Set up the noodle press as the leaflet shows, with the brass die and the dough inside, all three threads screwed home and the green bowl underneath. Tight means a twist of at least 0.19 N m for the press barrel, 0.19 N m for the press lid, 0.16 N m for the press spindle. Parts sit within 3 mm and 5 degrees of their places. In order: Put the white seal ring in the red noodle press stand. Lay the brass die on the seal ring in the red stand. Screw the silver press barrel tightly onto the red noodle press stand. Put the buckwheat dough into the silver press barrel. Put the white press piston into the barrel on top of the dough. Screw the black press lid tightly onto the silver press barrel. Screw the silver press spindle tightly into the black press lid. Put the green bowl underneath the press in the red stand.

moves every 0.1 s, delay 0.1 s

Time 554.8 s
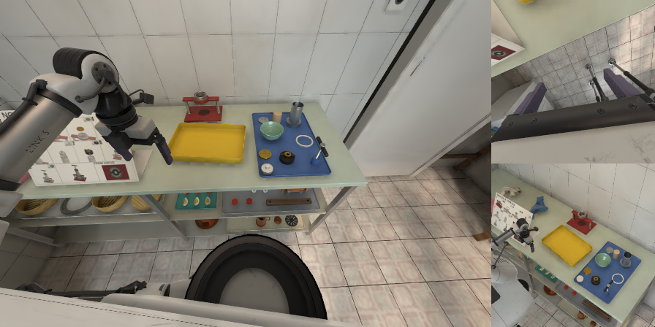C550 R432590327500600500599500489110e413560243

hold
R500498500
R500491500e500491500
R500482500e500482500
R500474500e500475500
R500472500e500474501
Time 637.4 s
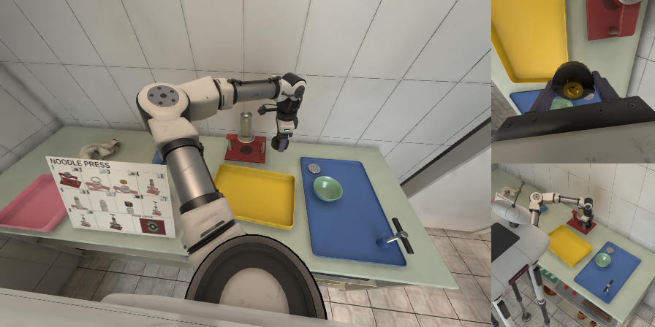C550 R530617378500600499493501600069e459549323

R457475549501471501500
R458474549500471501500e511496504
R459475549500471500500e516498507
R461481547501473500500e519501510
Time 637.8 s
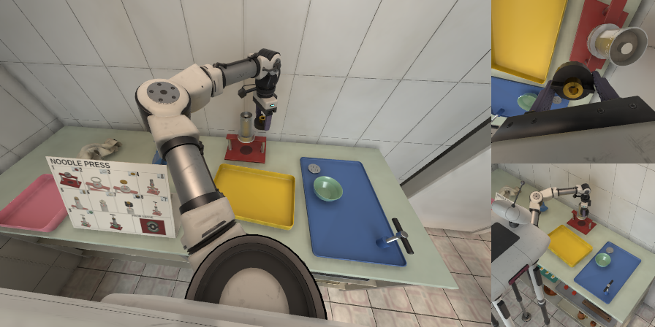C550 R513607398500600499453501588069e463548324

R465491542501476501500
R476507527501484501500
R489518513501492501500
R497516504
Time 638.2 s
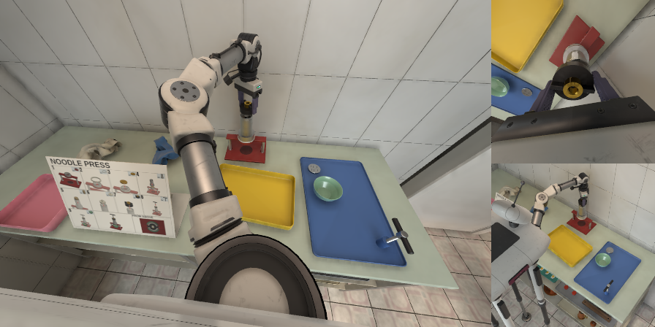C550 R501605412500600500429500571069e468551328

R501507501500500500500
hold
hold
hold
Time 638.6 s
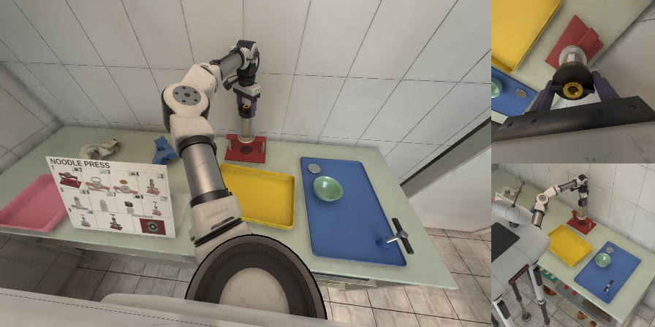C550 R501608412500600500429500570069e468553328

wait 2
R500502500
R500504499
R500506499
R500507499
R500507500
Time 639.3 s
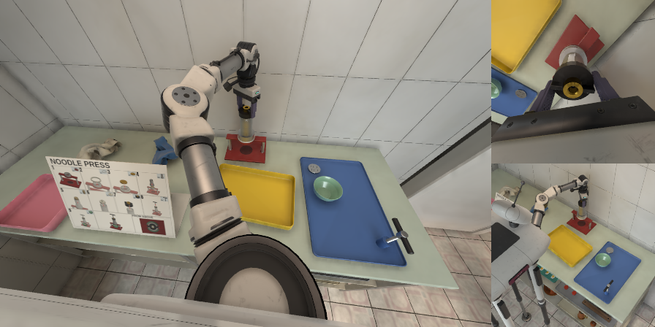C550 R501610412500600500429500570069e467553328

R500506500
R500504500
R500502500
R500502500
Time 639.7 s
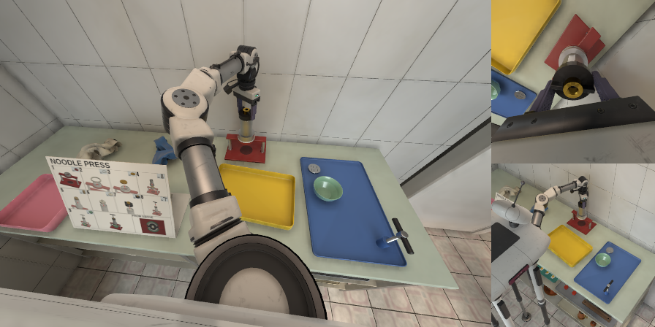C550 R501612412500600500429500570069e467554329

hold
hold
R500502500500524500500
R500502500500548500500e498504500
R500502500500561500500
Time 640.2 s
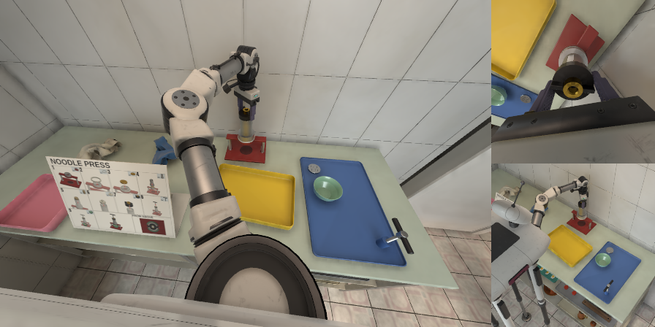C550 R501612412500600500453500589069e466555329

R500502500500562500500e498505500
R500502500500563500500
R500502500500563500500e498505501
R500502500500563500500
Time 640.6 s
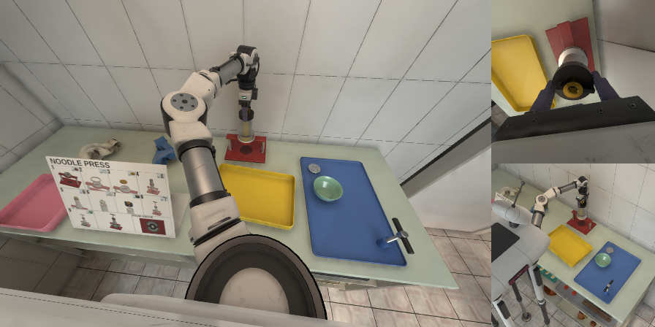C550 R501612412500600500537500593069e466557329

R500502501500563500500e499505501
R500502501500562500500
R500502501500562500500e499504500
R500502501500562500500
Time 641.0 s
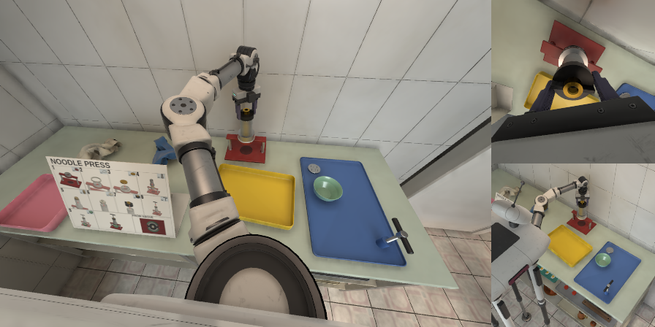C550 R501612412500600500595500532069e465560329

R500502501500562500500e499503500
R500502501500562500500
R500502501500563500500
R500502501500563500500e500506502
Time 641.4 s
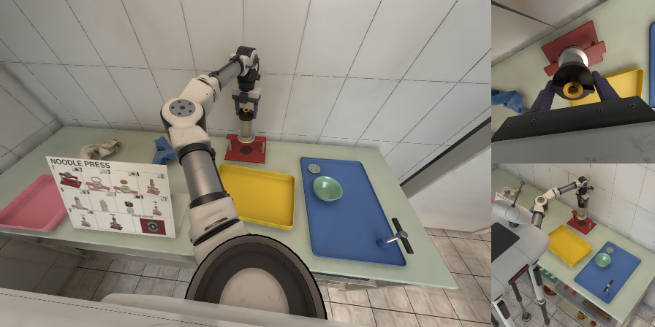C550 R501612412500600500586500449069e465562330

R500502501500562500500
R500502500500562500500e500502501
R500502500500562500500
R501502500500562500500e500502501
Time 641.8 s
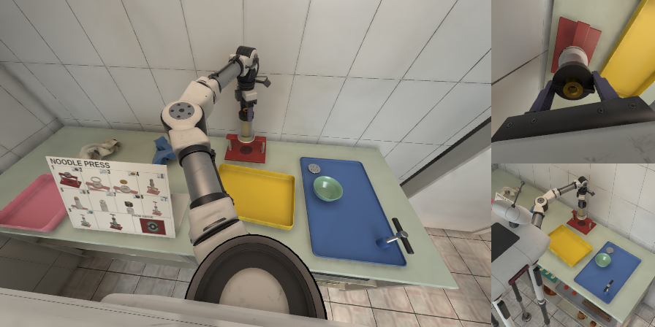C550 R501612412500600500517500401069e464562330

R501502500500562500500
R501502500500563500500e501502502
R501501500500559500500
R501501500500544500500
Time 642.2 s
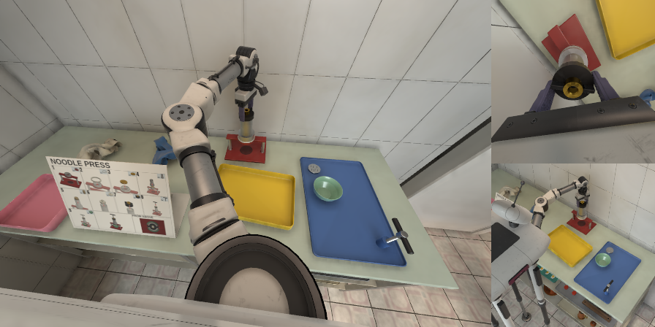C550 R501612412500600500437500422069e464564330

R500502500500527500514
R500501500500512500512
hold
hold
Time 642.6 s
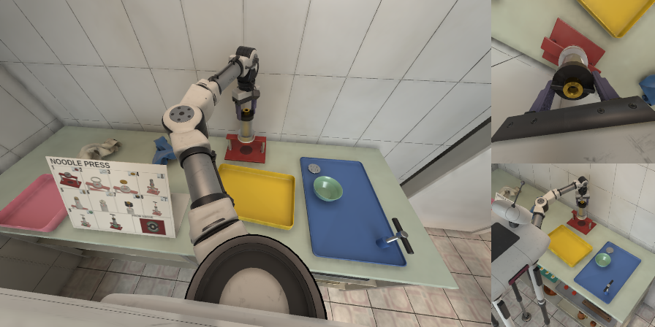C550 R501612412500600500420500440076e464565330

R500501500500500500500
hold
hold
hold
R500500500500477500500e501497501
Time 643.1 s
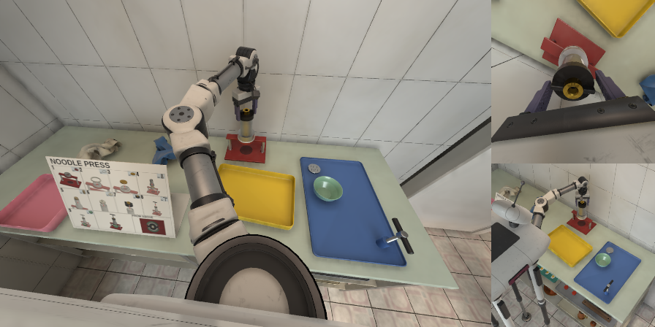C550 R501613412500600500420500440081e464565330

R500500500500455500500
R500500500500443500500e500495499
R500500500500442500500
R500499500500441500500
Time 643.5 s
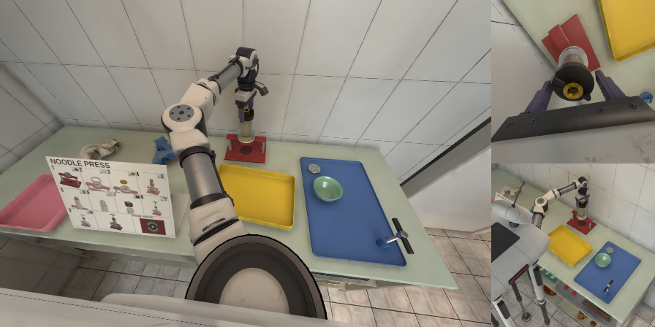C550 R501613412500600500477500403081e464563330

R500500500500441500500e501495500
R500500500500441500500
R500499500500442500500
R501500500500442500500e502497501
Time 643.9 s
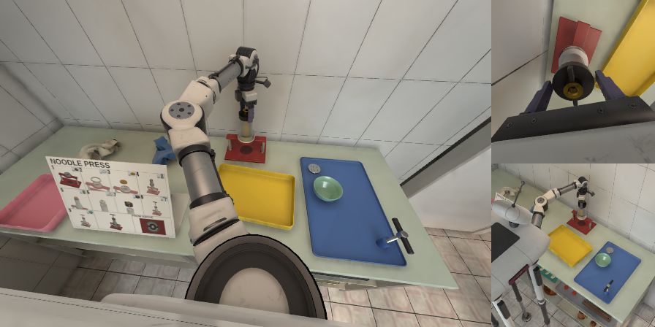C550 R501613412500600500555500417081e464562330

R500500500499442500500
R500500500500441500500e502495501
R500500500500441500500
R500500500500442500500e501495499
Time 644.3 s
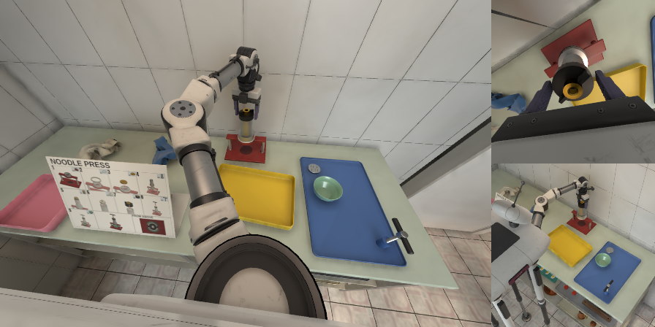C550 R501613412500600500599500483081e465561330

R500500500500442500500
R499500500500442500500e501494499
R500500500500441500500
R500499500500441500500
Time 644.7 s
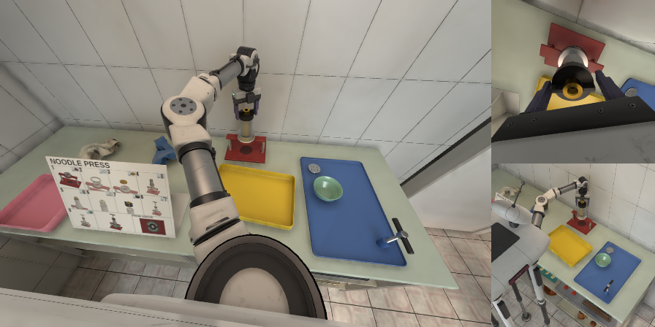C550 R501613412500600500580500560081e465559329

R500499500500442500500e501495499
R500500500500442500500
R500500500500444500500e502493499
R500500500500458500500
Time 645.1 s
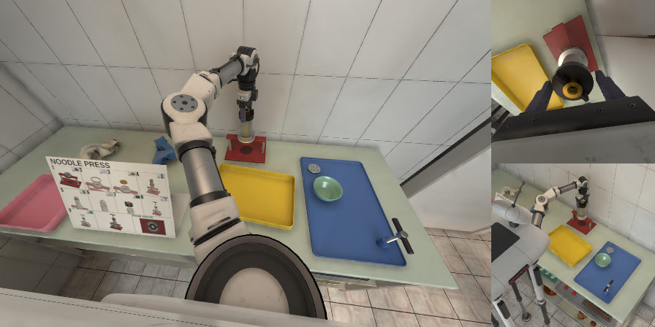C550 R501613412500600500513500599081e466557329

R500499500501474500493
R500500500501489500500
R500500500500496500500
hold
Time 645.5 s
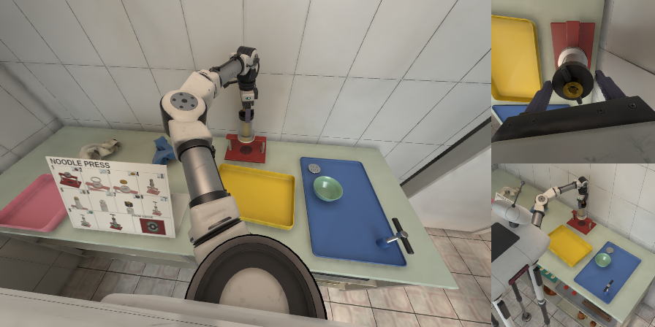C550 R501612412500600500489500599076e466556329

R500500500500500500493
hold
R499500500500501500493
hold
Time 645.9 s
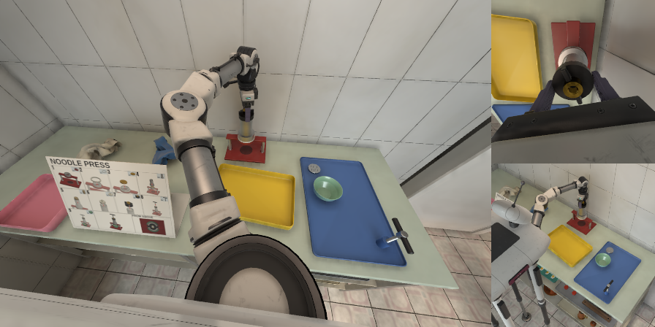C550 R501612412500600500489500599069e466556329

R500500500500500500493
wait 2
R499500500500523500500
R499501500500545500500e499503501
R499501501500558500500
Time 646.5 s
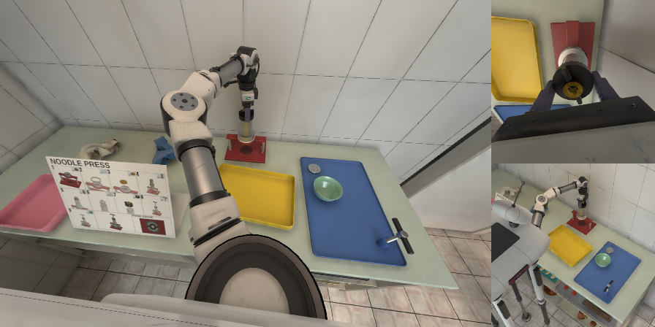C550 R501612412500600500509500600069e465557329

R499501501500558500500
R500501501500558500500e499505501
R499500501500558500500
R500500501500559500500e500503501
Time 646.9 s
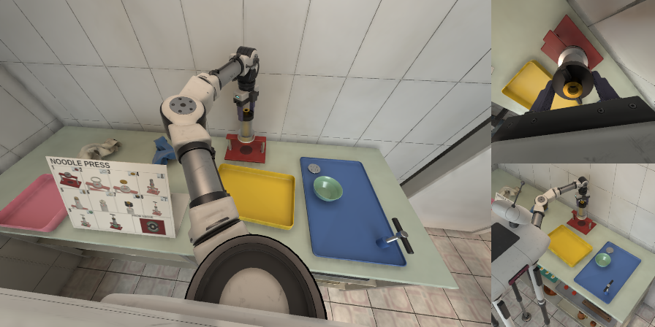C550 R501613412500600500578500563069e465559329

R500501501500559500500
R500501501500559500500e501504502
R500501501500559500500
R500501501500559500500e501503502
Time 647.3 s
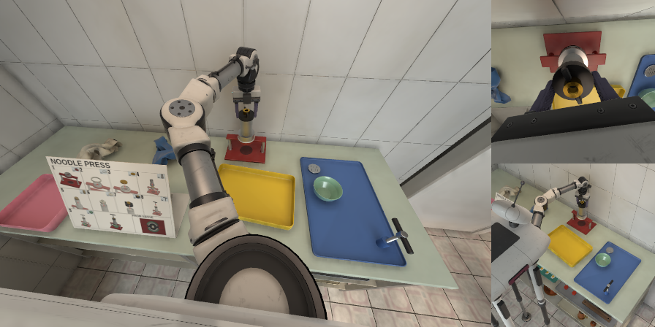C550 R501613412500600500599500486069e465561330

R500501501500559500500
R500501501500558500500e501502501
R501501501500558500500
R501501501500559500500
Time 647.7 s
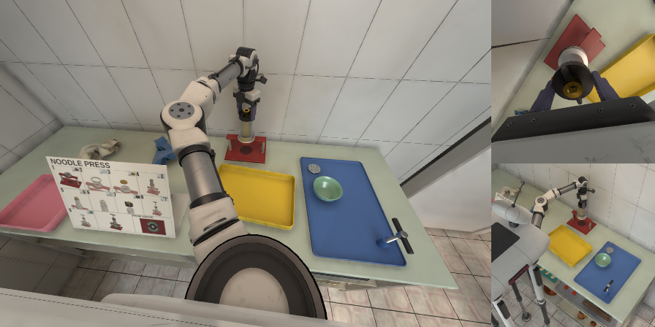C550 R501613412500600500558500418069e464562330

R501501501500559500500e501502501
R501501501500559500500
R501501500500559500500
R501500500500559500500e500502500
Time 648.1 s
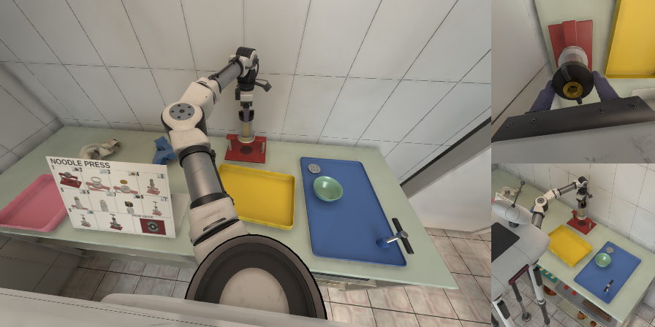C550 R501613412500600500480500402069e464564330

R501500500500556500500
R501500500500542500500
R501500500500526500514
R501500500500512500512
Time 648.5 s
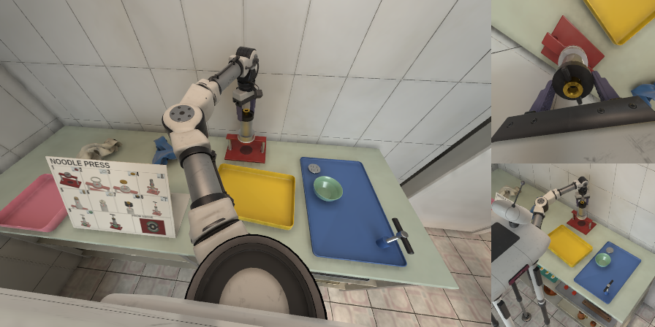C550 R501613412500600500423500436069e464565330

hold
hold
R499501500500496500500
R499500500500477500500e499495498
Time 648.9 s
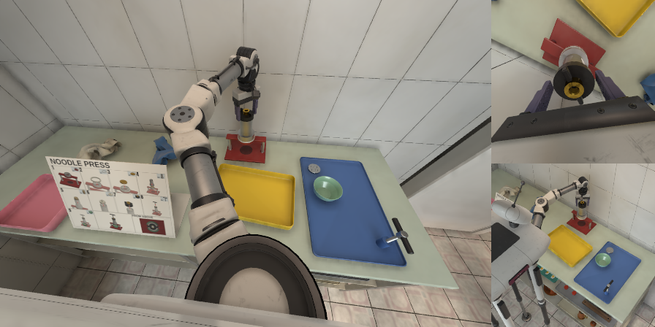C550 R501613412500600500419500441081e465565330

R499500500500456500500
R500499500500444500500
R500500500500442500500e500497499
R500500500500442500500
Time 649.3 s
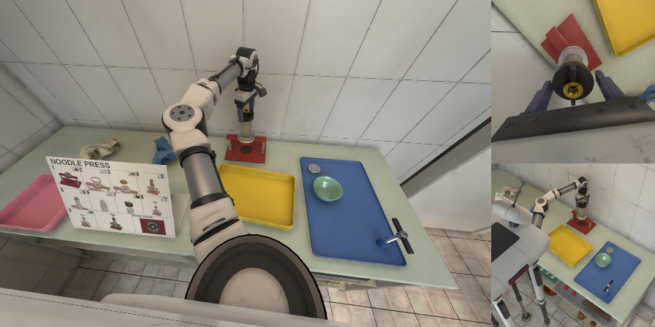C550 R501613412500600500466500406081e464564330

R500500500500442500500
R500500500500442500500e500497499
R500500500500442500500
R500500500500442500500e501495500
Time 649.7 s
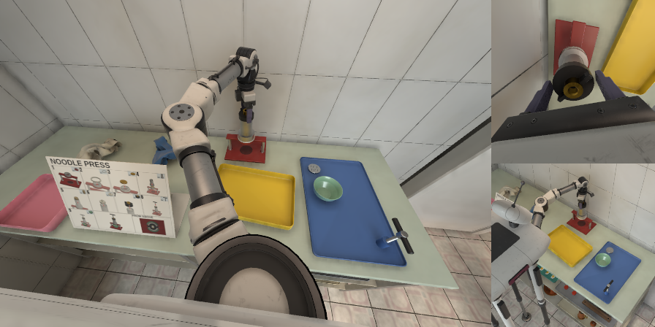C550 R501613412500600500545500411081e464562330

R501500500500442500500
R500500500500441500500e502495501
R500500500500441500500
R500500500500442500500e501495499
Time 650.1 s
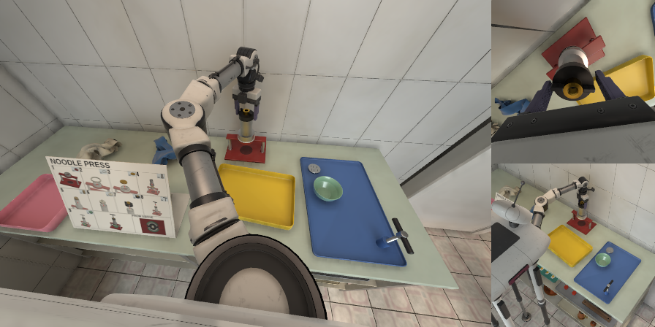C550 R501613412500600500596500471081e465561329

R500500500500442500500
R500500500500442500500e501495499
R500500500500442499500
R500500500500442499500e501493499
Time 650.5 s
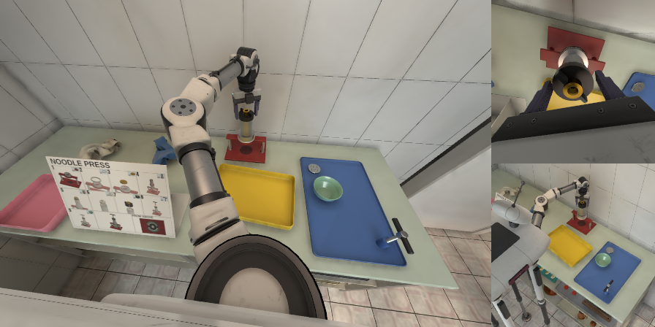C550 R501613412500600500587500549081e465559329

R499500500500442500500
R500499500500442500500
R500500500500444500500
R500500500500458500500e501496499
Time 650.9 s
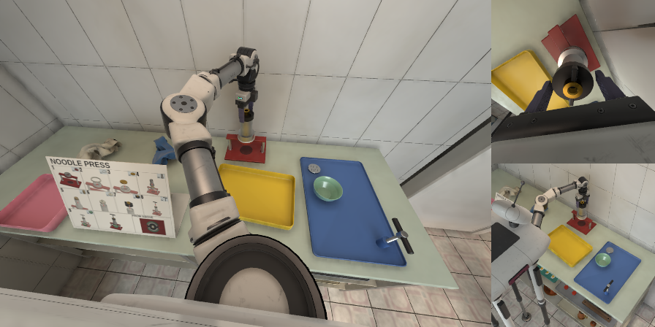C550 R501613412500600500525500597081e465558329

R500500500500474500493
R500500500500488500500
R500500500
hold
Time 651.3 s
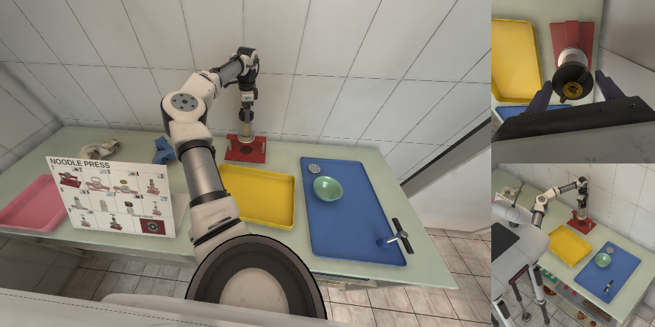C550 R501613412500600500491500600081e466557329

R500500500500501500493
R500500500500501500493
R500500500500500500493
hold
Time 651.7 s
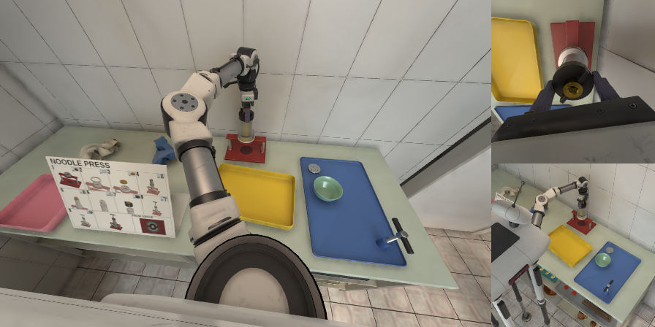C550 R501613412500600500492500600069e466557329

R500500500500500500493
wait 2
R500500500500523500500
R500500500500546500500e499502500
R500500500500558500500
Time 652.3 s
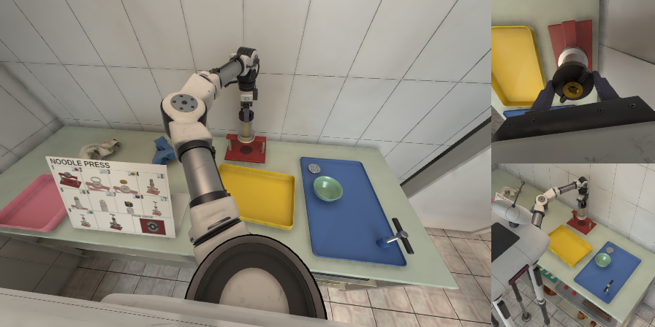C550 R501613412500600500521500598069e466558329

R500500501500559500500
R500500501500560500500e499506501
R500500501500560500500
R500500501500559500500e500501500
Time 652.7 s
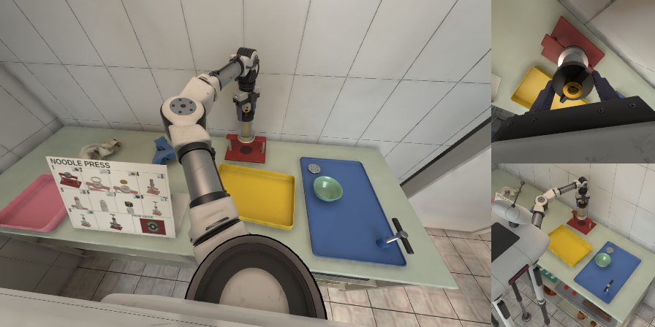C550 R501613412500600500586500551069e465560329

R500500501500559500500
R500500501500559500500
R500500501500559500500e500504501
R500500501500559500500
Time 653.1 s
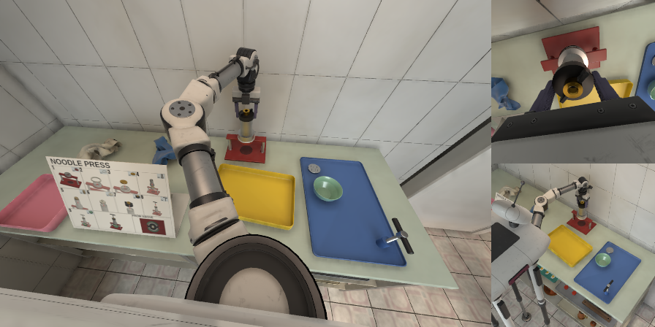C550 R501613412500600500596500472069e464562330

R500500501500560500500e501502501
R501500501500560500500
R501500501500560500500
R501500501500559500500e501502501
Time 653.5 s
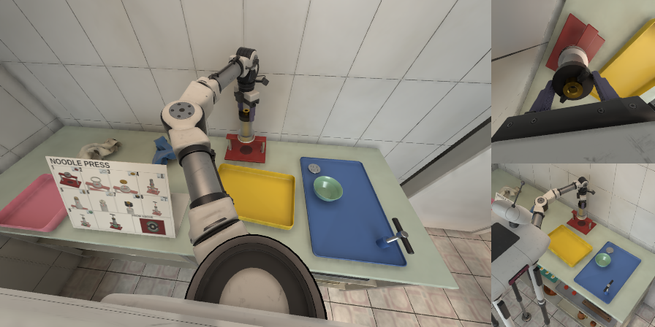C550 R501613412500600500544500410069e464563330

R501500501500559500500
R501500501500559500500
R501500500500558500500e500502501
R501500500500549500500
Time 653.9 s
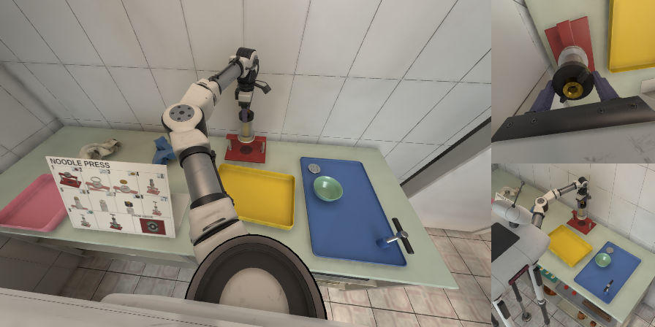C550 R501613412500600500466500406069e464564330

R501500500500536500500
R502500499499523499500
hold
hold
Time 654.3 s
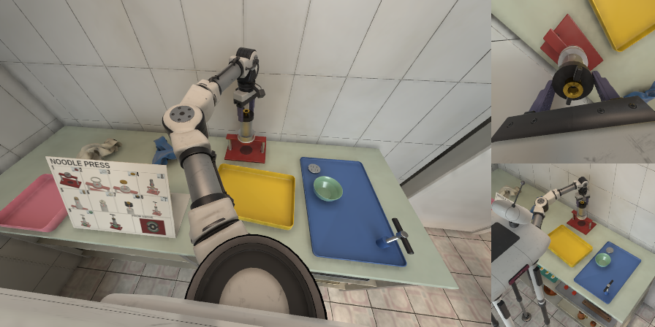C550 R501613412500600499438500422070e464565330

hold
R500500500500503500517
hold
hold
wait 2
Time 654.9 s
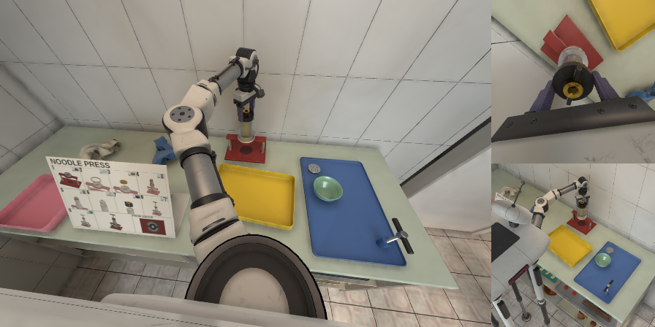C550 R501613412500600499437500422084e464565330

hold
R500494500
R501484500500500500500
R507473493501496500500e500482497
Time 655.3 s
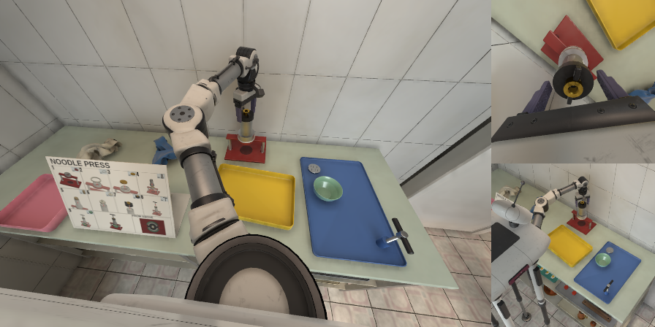C550 R501611412500600499436500423087e465564330

R518467483501491500500
R531474470500485500493
R542491460499480500500
R547507454499477500500e489495493
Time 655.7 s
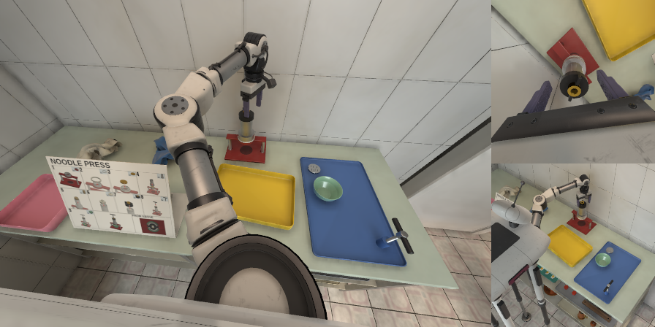C550 R512601402500600500452500412082e462557327

R549512452500476500493e493495495
R548513452500476500493e498496498
R548513452499476500493e504497501
R549513453499476499493e509495503
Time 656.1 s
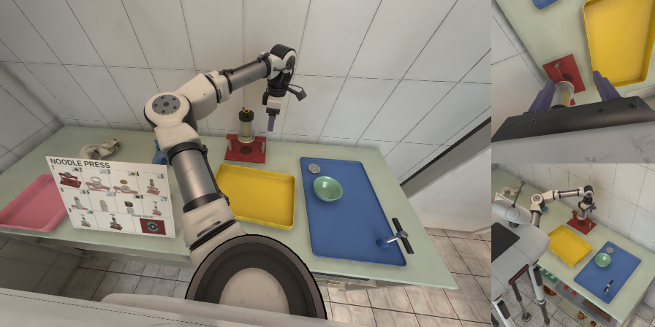C550 R531606382499600500483500401068e461556326

R551512453499476499493e514494505
R551512452499476499493e518494507
R551512452499476500493e524494509
R550513452500475500493e527493509
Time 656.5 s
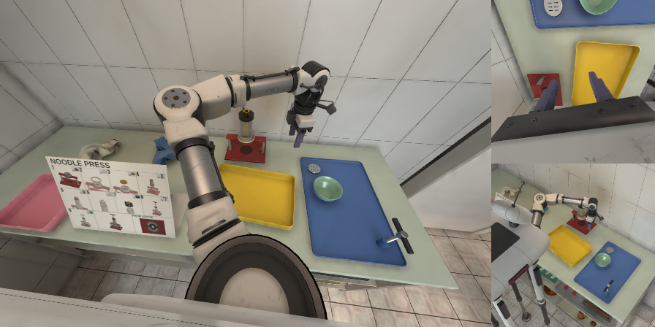C550 R551611363500600500516500401054e468553329

R549512452500476500492e531493509
R549512452500476499500e535494509
R549513453499476499500e537502511
R549513452499476499500e541509512
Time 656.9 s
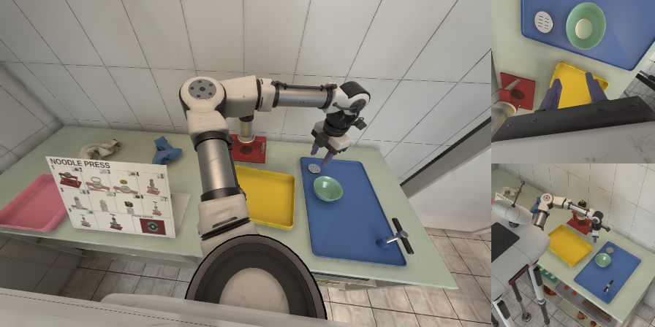C550 R571616344500600500548500412046e482551332

R549513452499476500500e546510511
R549513452500476500500e550502506
R548513454500475500500
R548512454500476499500
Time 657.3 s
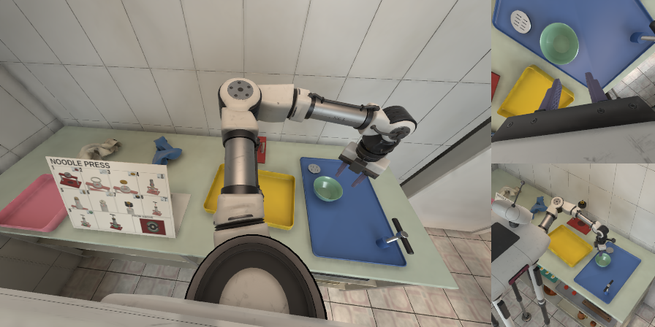C550 R591622325500600500574500433046e502552335

R548512454500476499500e556500495
R549512453500476499500e558499491
R549512453500476500500e560501487
R548512454500476500500e557505485
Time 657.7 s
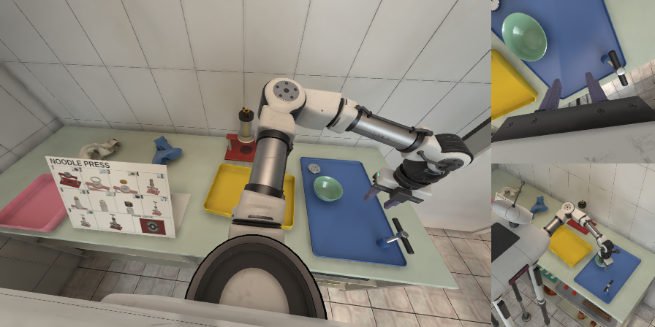C550 R610627306500600500592500461046e525553332

R545512456500478499500e554506482
R536513464500482499500e543506483
R524515476500488499500e529507488
R513514488500493499500
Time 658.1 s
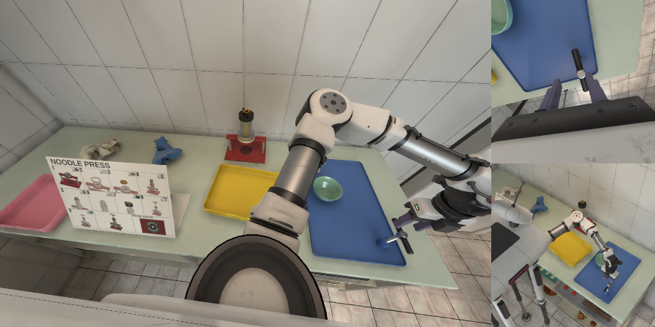C550 R625632291500600500599500486046e543555325

R505507496
hold
hold
R500500500
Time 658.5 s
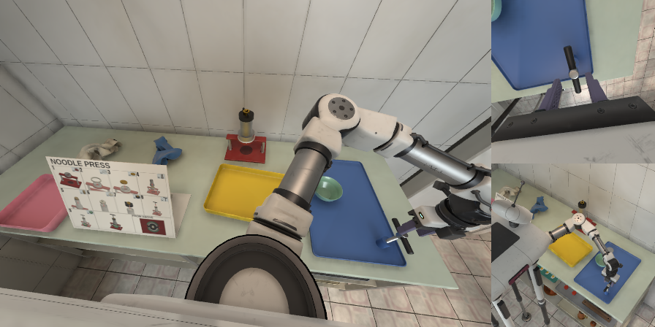C550 R626634290501600500599499488046e545556325

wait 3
R501507500
R501515501
R501523500
R501525500e505511500
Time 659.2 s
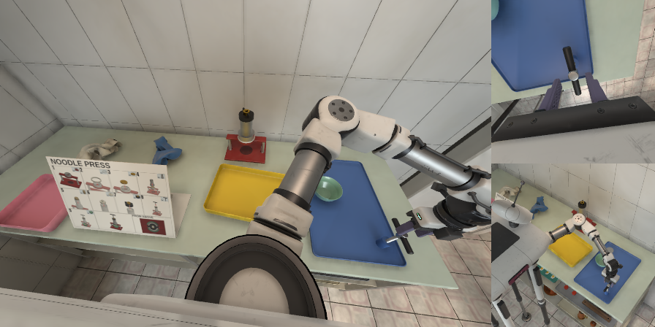C550 R626638290501600500599500488046e546560325

R500522500
R500516500
R500509500
hold
